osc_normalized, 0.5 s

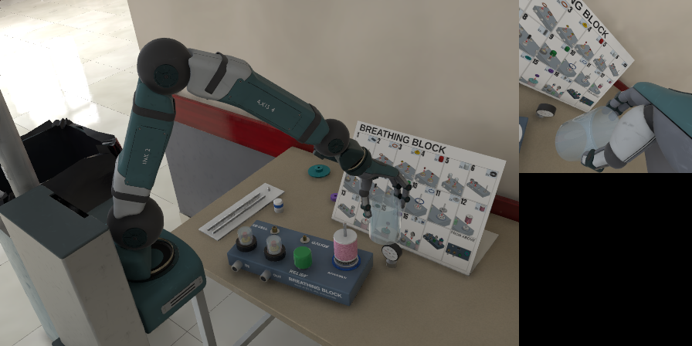R 485 -329 259, -7 -16 -98, 91 -43 0, 65, tips 15 8 124, 21 88 126, 4 87 125. Base. Camera -354 -816 996, 58 61 -54, 66 -74 -12

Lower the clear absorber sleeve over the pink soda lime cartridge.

[-0.051, 0.460, 0.067, -0.002, 0.006, 0.176, -0.04, 0.000, 0.000, 0.000, 0.000, 0.000, 0.000, 0.000, 0.000, 0.000, 0.000, 0.000, 0.000]
